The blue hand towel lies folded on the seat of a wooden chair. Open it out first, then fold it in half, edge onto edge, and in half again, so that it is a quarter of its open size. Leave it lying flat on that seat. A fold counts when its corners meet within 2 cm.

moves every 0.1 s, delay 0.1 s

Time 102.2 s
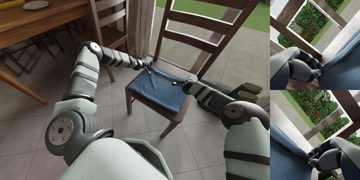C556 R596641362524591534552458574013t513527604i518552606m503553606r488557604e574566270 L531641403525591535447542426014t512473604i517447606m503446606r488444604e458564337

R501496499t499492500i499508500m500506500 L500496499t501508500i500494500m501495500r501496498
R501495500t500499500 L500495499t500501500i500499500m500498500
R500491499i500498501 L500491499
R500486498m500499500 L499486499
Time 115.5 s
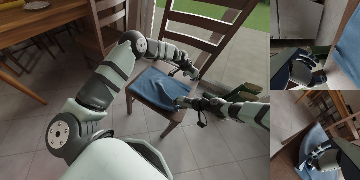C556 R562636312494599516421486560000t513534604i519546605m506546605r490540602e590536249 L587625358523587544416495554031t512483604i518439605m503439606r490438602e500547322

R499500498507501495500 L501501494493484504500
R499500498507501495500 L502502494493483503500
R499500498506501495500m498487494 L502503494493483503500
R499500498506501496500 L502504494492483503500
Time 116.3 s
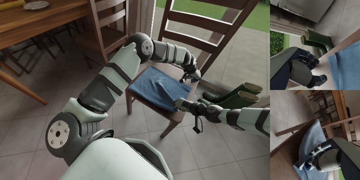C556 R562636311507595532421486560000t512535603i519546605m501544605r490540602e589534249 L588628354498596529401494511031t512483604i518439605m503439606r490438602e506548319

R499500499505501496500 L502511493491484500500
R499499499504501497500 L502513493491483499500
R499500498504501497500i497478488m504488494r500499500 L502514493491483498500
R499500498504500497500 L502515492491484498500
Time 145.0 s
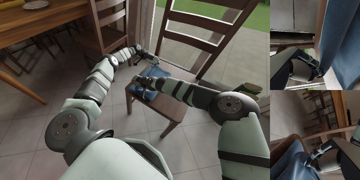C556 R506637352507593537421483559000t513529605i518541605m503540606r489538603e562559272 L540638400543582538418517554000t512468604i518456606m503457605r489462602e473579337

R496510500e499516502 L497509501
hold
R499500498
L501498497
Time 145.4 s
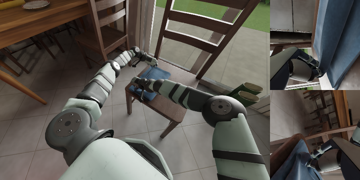C556 R505640353508593537422483560000t513529605i518541605m503540606r489538603e561565273 L539641401542582538418517554000t512468604i518456606m503457605r489462602e474586336

hold
hold
R496495500501500502500 L498494500502500502500
R493492502502500503500e502506500 L496491501503500504500
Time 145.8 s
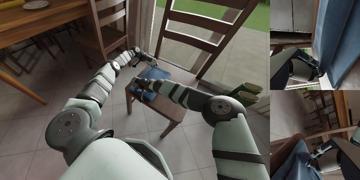C556 R505640353508593537422483560000t513529605i518541605m503540606r489538603e561565273 L539641401542582539418517554000t512468604i518456606m503457605r489462602e474585336

R493497502503500504500e504512500 L496495501504500504500
R495504501503500504500e504515500 L498503500503500504500
R497504500 L499504500502500503500
R499501499
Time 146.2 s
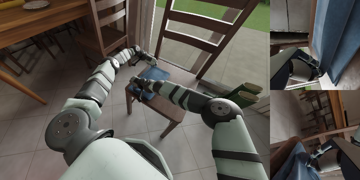C556 R502640354503591540423476559000t513529605i518541605m503540606r489538603e562569273 L537641402537583542417510555000t512468604i518456606m503457605r489462602e474582336

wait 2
R499499498t505539478 Lt506463478
R499498499t503529486i498486492m501495495r499506501 Lt504473487i498515493m501505496r499494501
R497497500501500501500t500506497i499505500m500510499r499513501 L498498499501500501500t502497497i500496499m500491499r499486501
R495497501t500489500i500518501m500517499r500520501 L496498500502499502500t501514501i499484500m500486500r499478500
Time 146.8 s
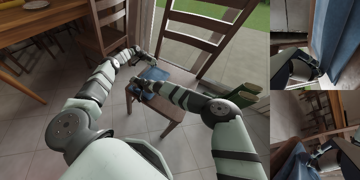C556 R502640355503591541423476559000t513529605i518541605m503541606r489539603e562569273 L537641402537583542417509555000t512468604i519456606m503457605r489461603e474582336

R494497502501500501500t500485500i500518500m500519499r501517500 L495498502502499503500t500518501i497485499m500483500r500482499
R494496503502500502500t500483500i500520499m501517499r501510499e499508500 L494499502502500504500t500520501i497483498m500486500r501488499
R494496504502500503500t500491500i500509499m500508500r501507499e500511500 L493499502503501504500t500509500i499492499m500493500
R494497505502500503500t500498500i500503500e497512501 L493498503504500505500t500502500i500497500
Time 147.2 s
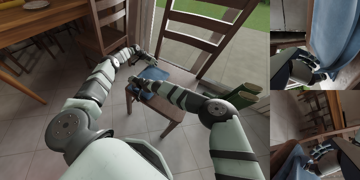C556 R499639356501591542423473558030t512518605i518560606m503560605r489558603e561571273 L535641403533583545416504555030t513482605i517440605m503440605r489440602e474580337

R492498505502500503500 L493498503504500505500
R492498505503500502500m500499500 L493497503503500506500t500498500r500499500
R493497504503500502500i500499500e495510501 L492497503503499505500
R494495504502500502500e497511500 L493495502503499504500
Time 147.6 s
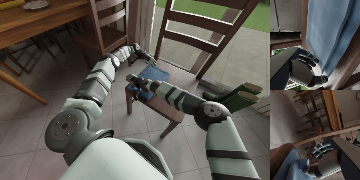C556 R496638358497589545424469557035t512516605i518563606m503563605r490562603e559575274 L532641406527583549417495555035t513484605i517437605m503437605r489438602e474577337

R496491503e498507500 L494491501502500503500
R496485502501500501500 L496485501
R498478501 L497478500
R499474500 L498474498
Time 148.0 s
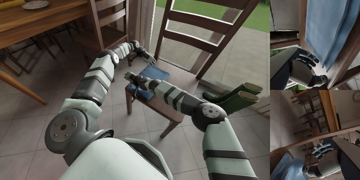C556 R494635360495588547425466557034t512516605i518563605m503563605r490563603e559576274 L529637407524583551417490555034t513484605i517437605m503437605r489437602e474573337

R500481499 L499480498
hold
R500499499 L500500498
hold
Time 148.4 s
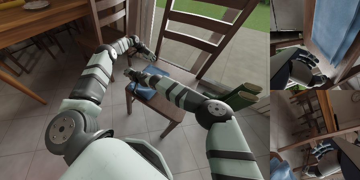C556 R493628361495588547425466557034t512516605i518563605m503563605r490563603e560572274 L529630408524583551417490554034t513484605i517437605m503437605r489437602e473567337

hold
hold
hold
L500498497
hold
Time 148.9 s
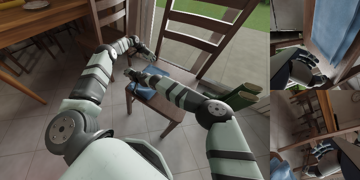C556 R493628360495588547425466557034t512516605i518563605m503563605r490563603e560572274 L529630407524583551417490555034t513484605i517437605m503437605r489437602e473567337

hold
hold
R502508493
R502517487
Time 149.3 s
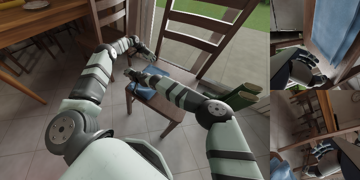C556 R494629359495588547425466557034t512516605i518563605m503563605r490563603e561572274 L529630407524583551417490555034t513484605i517437605m503437605r489437602e473566337

R501520490
R498518496e497515500
R496515499e493515501
R495512499e492513501
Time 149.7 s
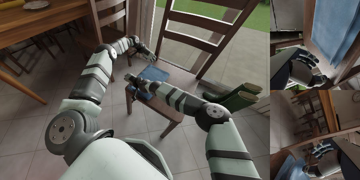C556 R493638357495588547425466557034t512516605i518563605m503563605r490563603e561578273 L529631407524583551417490555034t513484605i517437605m503437605r489437602e473567337

R495509499e494512500
R495507500500500500500
R497504500
R498500500e496506500
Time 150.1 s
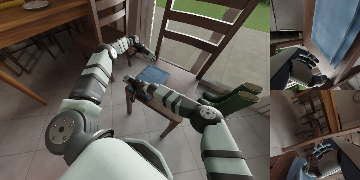C556 R491640357495588547425466557034t512516605i518563605m503563605r490563603e559580273 L529630407524583551417490555034t513484605i517437605m503437605r489437602e473566337

R498494499e499503500
R499486499e502497500
R501475499t501501500e504486501
R503470499t500501500e505483501
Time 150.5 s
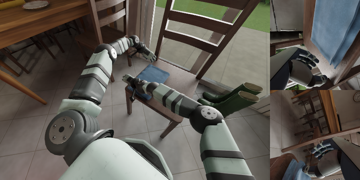C556 R490637357495588547425466557034t512516605i518563605m503563605r490563603e559581273 L529630407524583551417490555034t513484605i517437605m503437605r489437602e473567337

R503479499e504488500
R501493499
hold
hold
R515486489499504501500t500498500i500501500m500501500r500502499 L494491498499498499500t500502500i500499500m500498500r500498500
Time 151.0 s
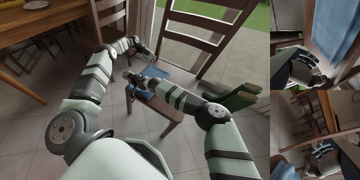C556 R491630358495588547425466557034t512517605i518563605m503563605r490563603e561575273 L529630407524583551417490555034t513484605i517437605m503437605r489437602e473567337

R529475479497507501500t500495500i500505500m500505500r500505499 L488485497497495499500t500505500i500495500m500495500r500495500
R536471474497509501500t500491500i500508500m500508500r500508500 L485481497496494498500t500509500i500492500m500492500r500492500
R536475473497509501500t500489500i500511500m500510500r500511500e539482484 L485484497496494498500t500511500i500489500m500490500r500489500
R538479472496509502500t500488500i500511500m500511500r500511500e538488483 L484488498496494498500t500512500i500489500m500489500r500489500
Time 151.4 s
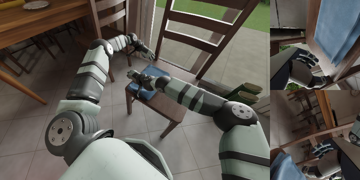C556 R501622351498590544431467564041t512513605i518567605m503567605r490567602e573568270 L525626407522584549414494550042t513488605i517433605m503433605r489433602e469561337

R540483471495510502500t500489500i500511500m500511500r500511500e536487480 L484489498495494497500t500511500i500489500m500489500r500489500
R540487471496510501500e533488479 L483491498495494497500
R541489471496510501500e531489478 L483493498495493498500
R542490471496511502500e529488476 L483494498495493498500i500499500
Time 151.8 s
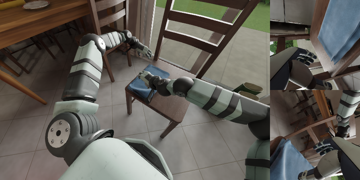C556 R520615337502592539443469576069t512499605i518580606m503580605r490580602e592561259 L517621407521587545409501541069t513501605i517419606m503420605r489419602e461555336

R542491470495511502500e528490474 L483494498495493497500
R541492470495510501500e526492473 L483494498495494497500
R541493471496510501500 L483495498495494498500
R541494471496510501500 L483496498495493498500
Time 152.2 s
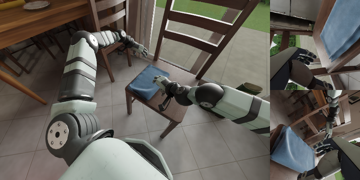C556 R539611324506595532457473586070t512498605i518581606m503581605r490581602e604557247 L509619406520589540405507531070t513502605i517419605m503419605r489419602e455553335

R541495470495511501500 L483496498495493497500
R542497470495511502500e520495466 L483496499496493497500
R539498472496510502500e519500466 L484498499496494498500
R524499483 L490499499497497499500
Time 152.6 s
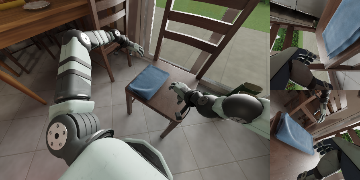C556 R554609313507596526470477593070t512498605i518581606m503581605r490581602e611554236 L503618406520591536403513521070t513502605i517419606m503419605r489419602e450552334

R507499494499502500500
hold
hold
hold
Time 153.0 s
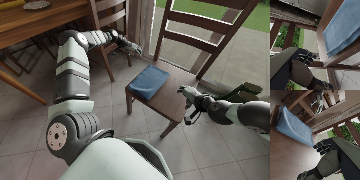C556 R560609309508597523475479595070t512498605i518581606m503581605r490581602e614554230 L500618406520592534403514518070t513502605i517419606m503419605r489419602e449552334

hold
hold
hold
hold
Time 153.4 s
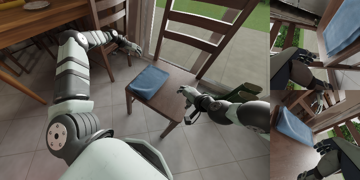C556 R560609309508597523475479595070t512498605i518581606m503581605r490581602e614554230 L500618406519592534403514518070t513502605i517419606m503419605r489419602e449552334

hold
hold
hold
hold
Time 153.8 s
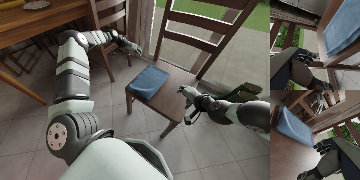C556 R560609309508597523475479595070t512498605i518581606m503581605r490581602e614554230 L500618406519592534403514518070t513502605i517419606m503419605r489419602e449552334

done
